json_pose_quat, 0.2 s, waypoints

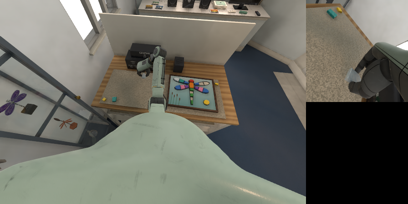R 694 157 81, 18 2 -98, -8 100 0, 15, tips 20 33 148, 20 80 150, 8 54 76, -13 51 67. Camera 94 8 746, 47 5 -88, 12 -99 0
{"arm": {"position": [0.694, 0.157, 0.081], "rotation": [0.089, -0.041, 0.995, 0.006], "gripper": 0.015, "thumb": [0.020, 0.033, 0.148], "index": [0.020, 0.080, 0.150], "middle": [0.008, 0.054, 0.076], "ring": [-0.013, 0.051, 0.067]}}

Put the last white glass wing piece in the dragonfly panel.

{"arm": {"position": [0.699, 0.033, 0.080], "rotation": [0.087, 0.115, 0.990, -0.009], "gripper": 0.000, "thumb": [0.021, 0.042, 0.146], "index": [0.022, 0.071, 0.148], "middle": [0.008, 0.053, 0.077], "ring": [-0.013, 0.050, 0.069]}}
